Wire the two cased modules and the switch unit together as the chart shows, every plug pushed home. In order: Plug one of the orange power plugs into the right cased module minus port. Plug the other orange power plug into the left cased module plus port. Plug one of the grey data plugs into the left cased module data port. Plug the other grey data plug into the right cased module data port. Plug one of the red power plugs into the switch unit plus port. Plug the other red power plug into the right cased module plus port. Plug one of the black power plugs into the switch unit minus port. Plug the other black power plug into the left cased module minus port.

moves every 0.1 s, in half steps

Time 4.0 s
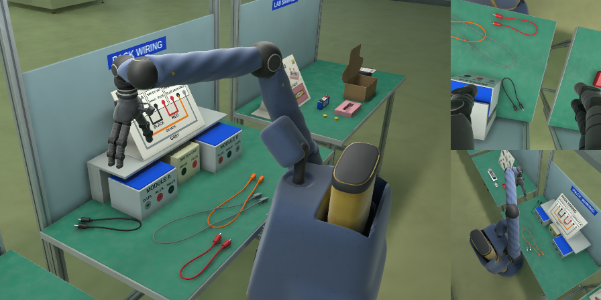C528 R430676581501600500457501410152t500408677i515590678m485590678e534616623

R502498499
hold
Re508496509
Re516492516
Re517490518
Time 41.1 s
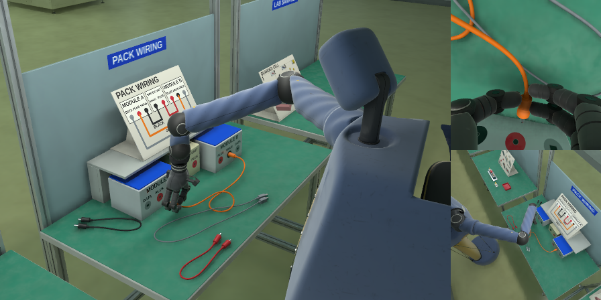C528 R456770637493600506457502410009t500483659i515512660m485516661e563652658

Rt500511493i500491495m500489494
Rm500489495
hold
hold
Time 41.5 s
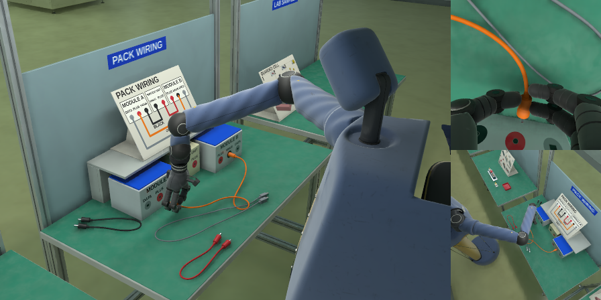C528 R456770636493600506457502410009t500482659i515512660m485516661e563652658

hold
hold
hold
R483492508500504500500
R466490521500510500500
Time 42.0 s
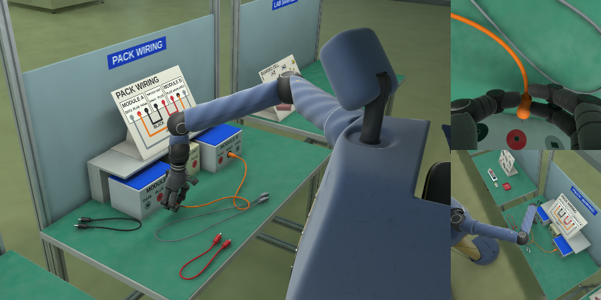C528 R454769638493600506455502410009t500482659i515512660m485516661e562652658

R458490526500510500500
R466494521
R473492514500502500500
R482492510
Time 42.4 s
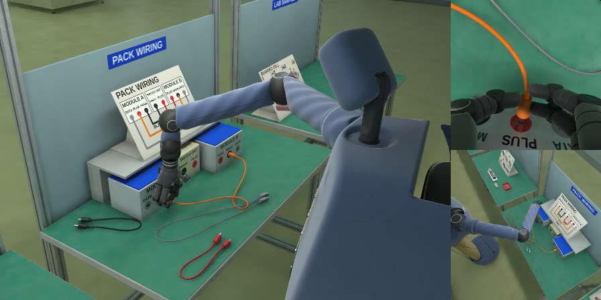C528 R446768642493600506452502412009t500482659i515512660m485516661e556653656

R491494506
R497496501502500501500
Rt500512493i500490495m500488494
Rt500514492i500489494m500487493
R498496499t500516490i500487493m500485492
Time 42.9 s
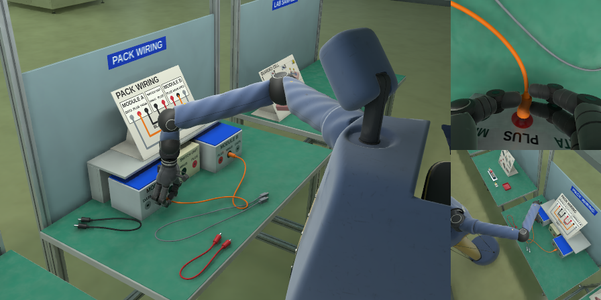C528 R446768643493600506452502412009t500482659i515512660m485516661e556653656

R492496502
R486496508
R482494510
R483494508
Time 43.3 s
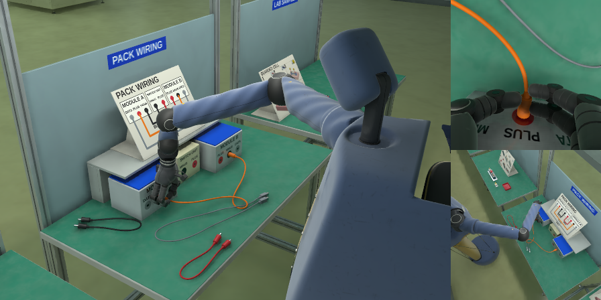C528 R444768644493600506452502412009t500483659i515512660m485516661e554653655

R482494510
R482496510
R490494505
R494494501
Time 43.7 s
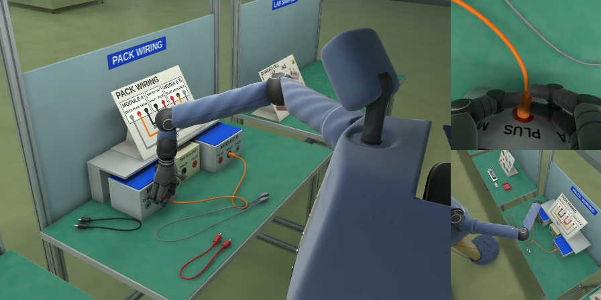C528 R443768645493600506452502412009t500483658i515512660m485516661e553653655

R498494499
R502494497
R502494497
hold
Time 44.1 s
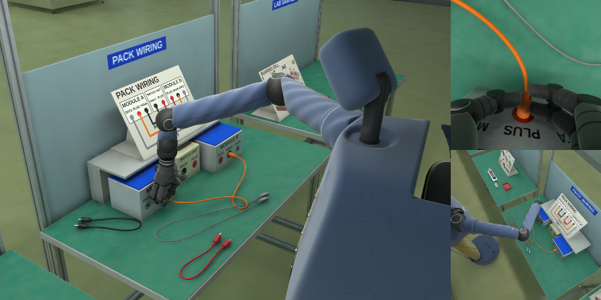C528 R443768645493600506452502412009t500483658i515512660m485516661e554653655

hold
R503486495t500514492i500490494m500488493
R506476494t500504496i500500497m500497496
R513456490t500493501i500511500m500508499
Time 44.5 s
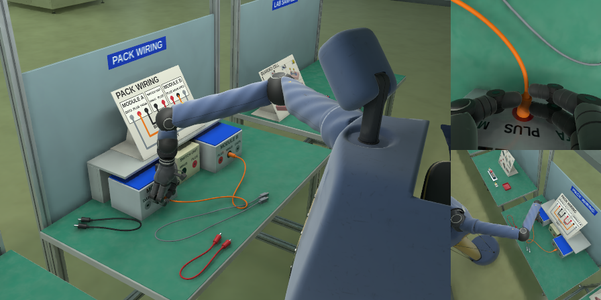C528 R444767645493600506452502412009t500483659i515513660m485516661e554653655

R523438481t500488502i500512500m500512500e519462507
R532444475t500487502i500514502m500512501e521452508
R535462474t500493500e520466510
R525484482i500504500m500502500
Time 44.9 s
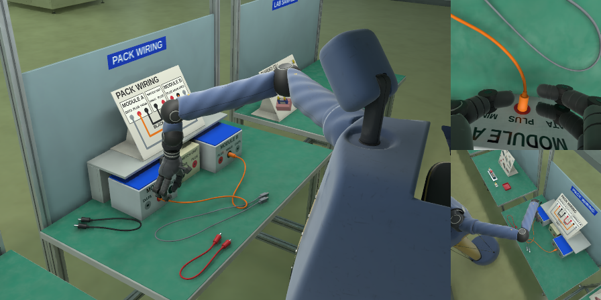C528 R450758640492599507452502412033t500471660i515526660m485527660e559645657

R507488493t500500499
hold
hold
R526488500500518500500t500497500i500504500m500503500
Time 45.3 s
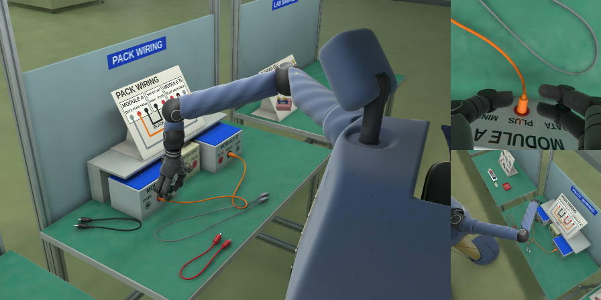C528 R450757640493600506452502412034t500471659i515527660m485527660e560644657

R553480502500536500500t500491504i500512507m500512507e539474510
R579472509500552500500t500487512i500516516m500516516e555464513
R588468509500562500500t500480517i500515515m500516515e563458513
R596474512498566499500e568460511
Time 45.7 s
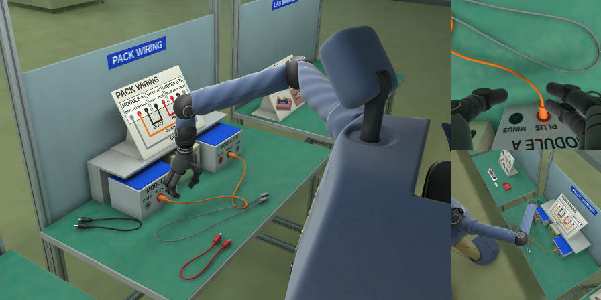C528 R465752642495599508425502434063t500457670i515543674m485543674e571638660

R597474510498566499500i500507504m500507504e574464510
R600478510498568499500t500496502e575482508
R602486509498568499500t500499500e576488507
R603492512498566499500e580488504
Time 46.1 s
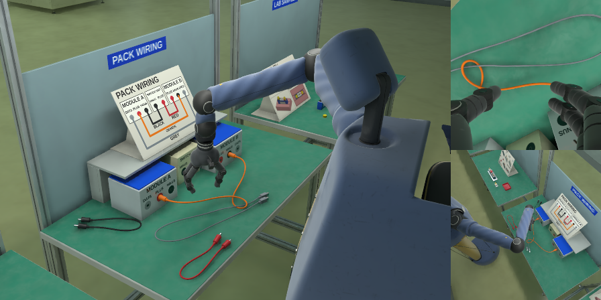C528 R485749645498600509403500476080t500447677i515550678m485550678e588632662

R605500513498566499500e585502503
R608512515498568499500e591520502
R609518518498568499500e590528499
R612528517498566499500e596532496
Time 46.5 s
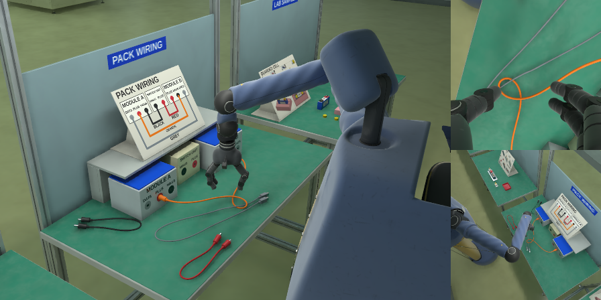C528 R507751648502600508403500525080t500448677i515550678m485550678e607634662

R614534516498566499500e601534492
R614536516498566499500
R607534517498564499500
R589530512498552499500
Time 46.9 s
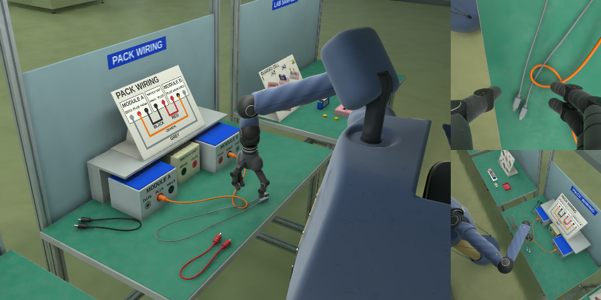C528 R531759652505600505425501566080t500448677i515550678m485550678e628641659

R566524508500540500500
R534512502500522500500
hold
hold
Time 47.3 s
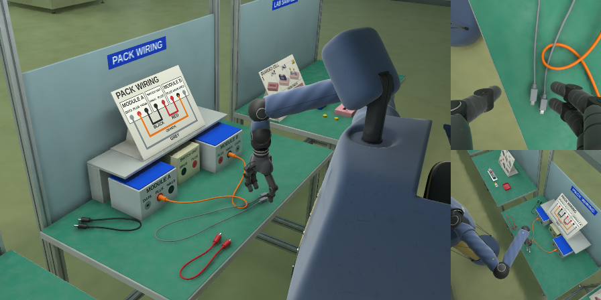C528 R539762654505600503439501579080t500448677i515550678m485550678e636644657

R512508496494486499500
R525520494485472498500
R532528494482470498500
R525530494485474498500
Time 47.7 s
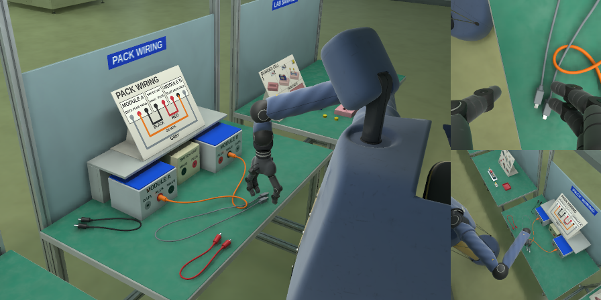C528 R543766653507600496428508569080t500448677i515550678m485550678e639645657

R516534493491484499500
R505536496497492498500
R496526510500494500500
R491514523500490500500
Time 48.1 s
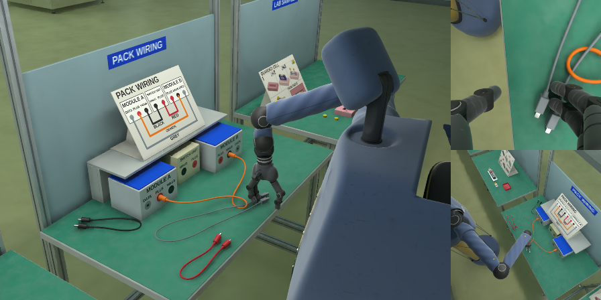C528 R545774653509599492422512562080t500448677i515550678m485551678e637646657

R484502537500486500500
R480500544500482500500
R478500547500480500500
R478498543500482500500i500501501m500503501
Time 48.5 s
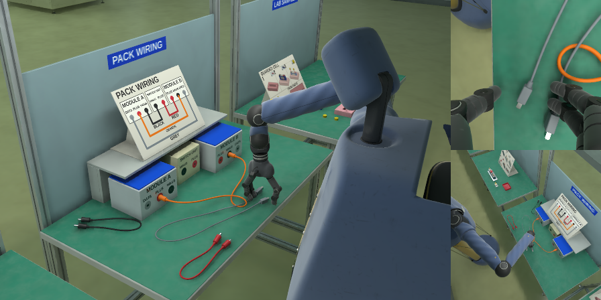C528 R541774662509599493415511552079t500448677i515549678m485548678e632645659

R486498527500488500500i500502501
Rm500504501
hold
Ri500502500m500504500
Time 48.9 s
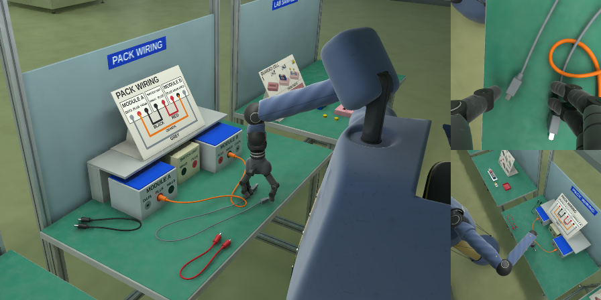C528 R539774666509599494412511547080t500448677i515550678m485549678e630645659

R502500497501502498500t500504500i500496499m500497498
R500498496498508496500t500511491i500488487m500488486
R502494492495514492500t500512488m500488487
R502492492492518490500t500512484i500488484m500487485
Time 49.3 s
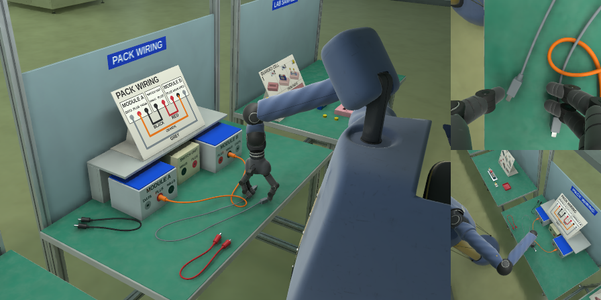C528 R539774666511599492415514551059t500457670i515539669m485539668e628645659

R504492490492518490500t500511488i500489491m500489492
R504494490494518491500t500508493i500489495m500489495
R504492490494516491500i500490499m500491499
R502492492492516490500t500503500i500488500m500489500e471492506
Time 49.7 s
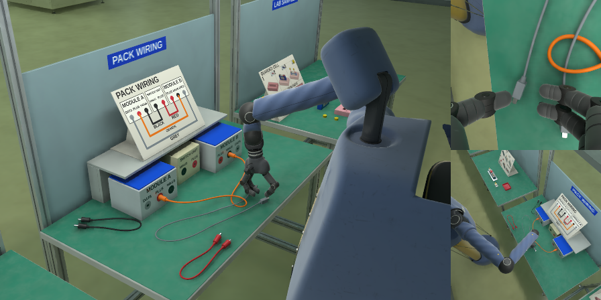C528 R540773664516598485423522560036t500468658i515527660m485527660e624645660

R501492494491518492500t500503500i500495500m500495500
R500492496491518492500t500505501i500495500m500495500
R501492494491518492500t500506500i500497500m500497500
R501492494493518493500
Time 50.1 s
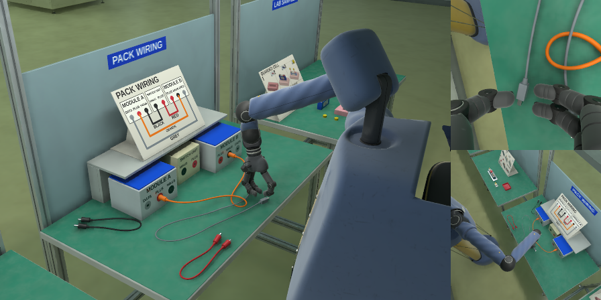C528 R540772663519595476433530568025t500473659i515520660m485520660e620644661

R503492495493516493500t500505500
Rt500505500
hold
R500498496500500500500t500501499i500498499m500498499
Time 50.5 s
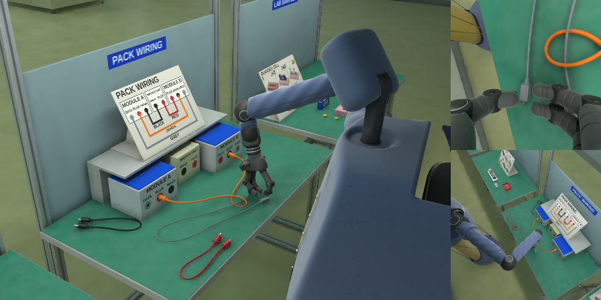C528 R541772663520594471439535571017t500479659i515518660m485519660e619644661

Rt500502500i500500499m500499500
R502500497
R501514494i500501500m500501500
R502528489500502500500
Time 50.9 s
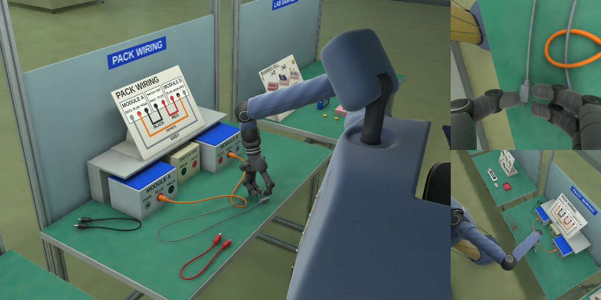C528 R541773662520594471439535571015t500480659i515518659m485518660e618644661

R502528492
R503518495
R506504490
R512502484
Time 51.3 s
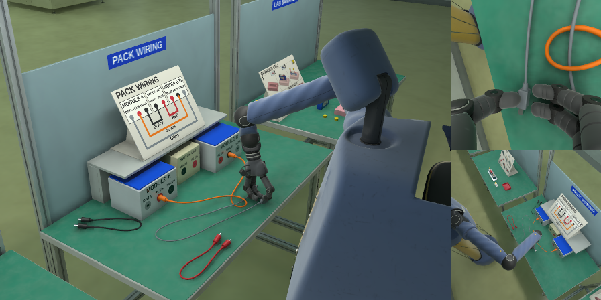C528 R541777661520594471440535572015t500481658i515518660m485518660e618645661

R513502482t500499501
R512504484
R511504486506500506500t500499501
R508504486513500510500
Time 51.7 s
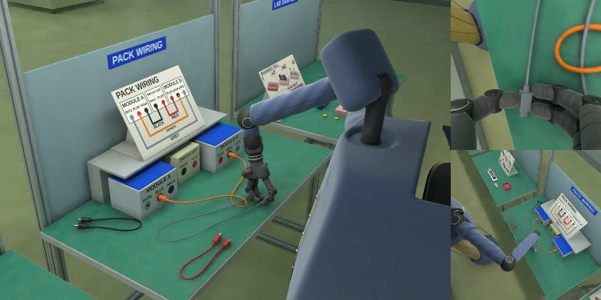C528 R543778659519594472440533572016t500480659i515518660m485518660e622646661

R509504485521500515500
R508504486526500518500
R505500489533500518500
R501498491536498515500t500501500
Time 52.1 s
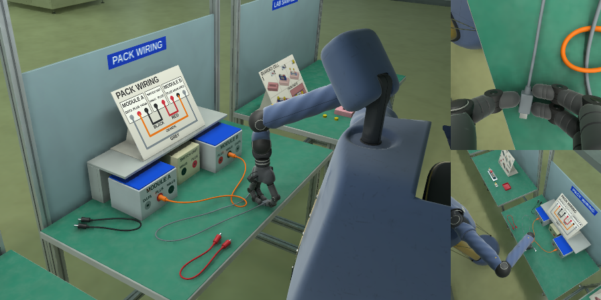C528 R544780657508599490437512576016t500480659i515518660m485519660e635647658

R500496493523500509500
R500496496510500504500
hold
hold
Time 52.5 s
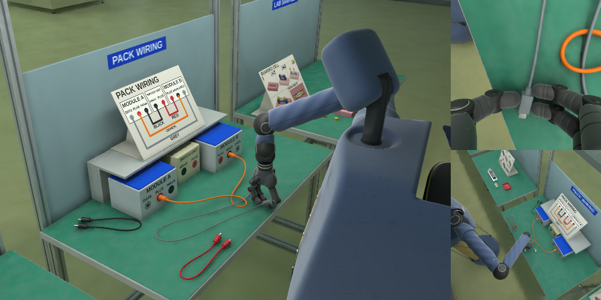C528 R544780657504600501436502577015t500481659i515518660m485519660e638648657

hold
hold
R502498497t500505500i500496500m500495500
R501500498
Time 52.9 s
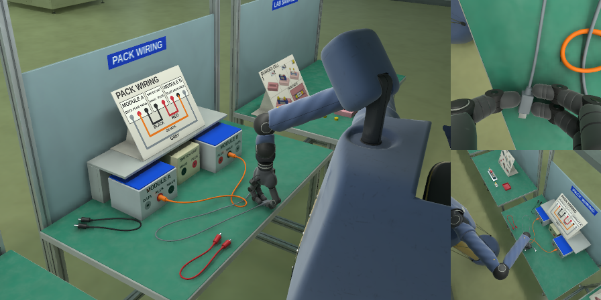C528 R544780657504600501436502577014t500481659i515518660m485518660e638648657

Rt500500499i500495500m500499500
Rt500502498i500499499m500499499
Rt500506496i500497498m500496498
Rt500511494i500495496m500493496
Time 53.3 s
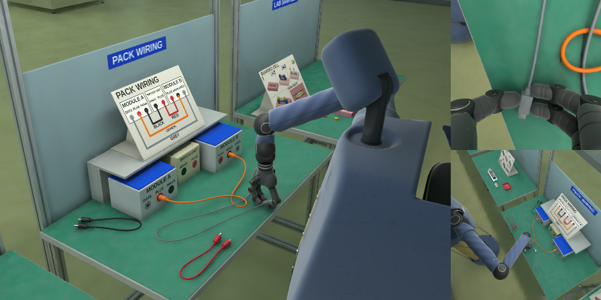C528 R544780657504600501436502577012t500482658i515516659m485517660e638648657

R500496496t500513493i500492496m500491495
R500490496t500514492i500490495m500489494
R500480496t500514491i500489495m500488494
R501456498t500515491m500487494
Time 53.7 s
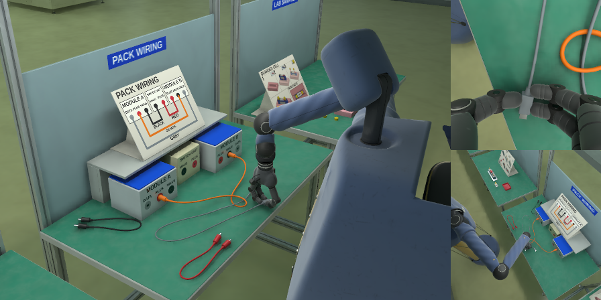C528 R544778657504600501436502577010t500483658i515515659m485517659e639648657

R499434497500498500500
R485418493500490500500e506486499
R468416487501476498500e482480506
R442432476501458498500e451480515
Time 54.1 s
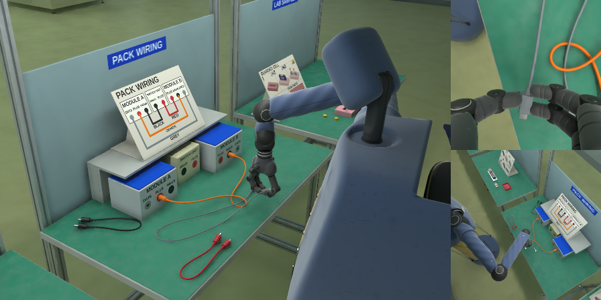C528 R541764656503600502430501571010t500484658i515515659m485517660e640645656

R427452467502444497500e429482520
R417466459504436498500e415480520
R412470455504434498500e407478518
R408474451503434499500e408478516
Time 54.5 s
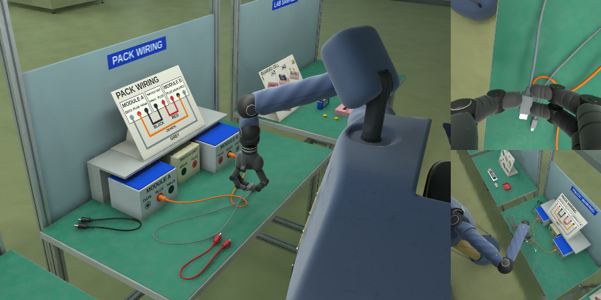C528 R524756648503600505406501535010t500484658i515515659m485517660e623640660

R407476450503434499500e406480512
R404478450502434501500e408480509
R402484454502434501500e405482505
R396490452502434501500e400484502
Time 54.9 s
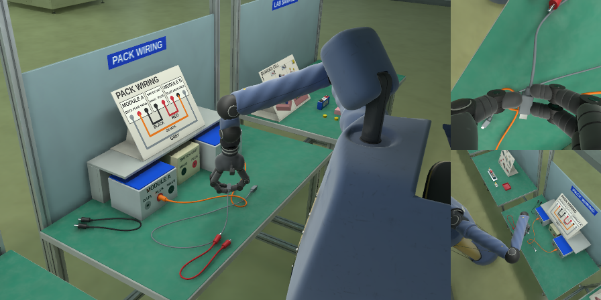C528 R504752639500600508401501488010t500484658i515515659m485517660e602636662

R393498448499434502500e394488496
R391502447499436502500
R393508448499440502500
R394514447500440500500
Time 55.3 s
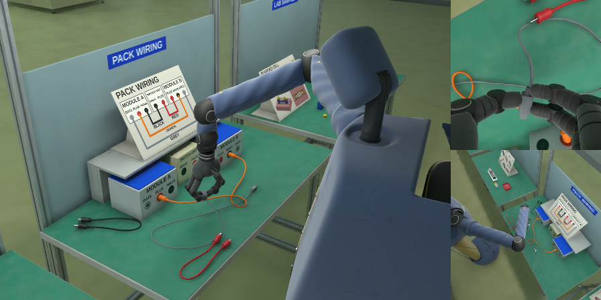C528 R481753628497600507417502445010t500484658i515515659m485517660e579633661

R391518447498440499500e389500479
R390520454497444501500e392500473
R394524466499450502500
R410530487499464502500
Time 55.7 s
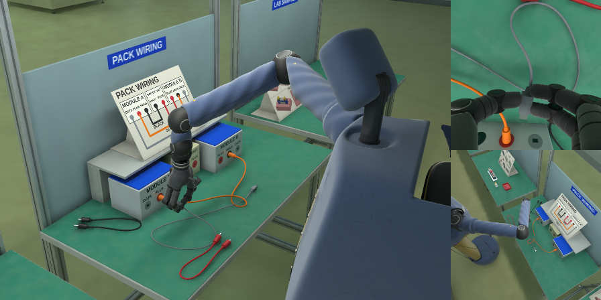C528 R458758619496600504445502416010t500484658i515515659m485517660e555633656

R424540505502478501500
R444542519501490503500
R460536520e470520488
R482520515e484512495
